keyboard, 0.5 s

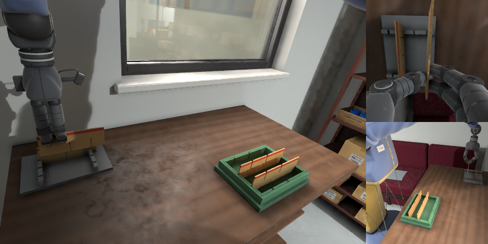R -293 304 440, 0 100 0, 50 0 -86, 0, tips 0 -10 176, 15 11 178, -15 11 177. Camera 447, 5 46 88, 99 -11 0

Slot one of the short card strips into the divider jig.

> d34 r14 w5 e9
